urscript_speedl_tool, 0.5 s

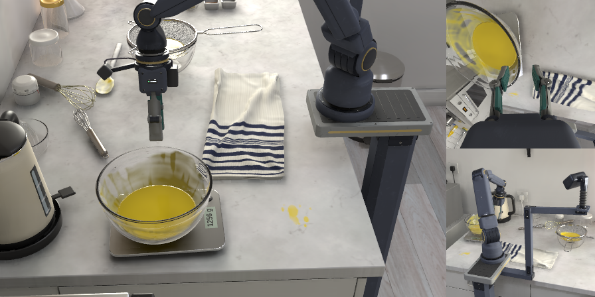R -128 722 988, 2 97 -23, -4 24 97, 45. Camera 879, 0 62 79, 100 0 0

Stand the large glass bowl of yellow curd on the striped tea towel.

speedl(in_tool([-0.001, -0.001, 0.021, 0.00, 0.00, -0.01]), a=5)
rq_move(136)
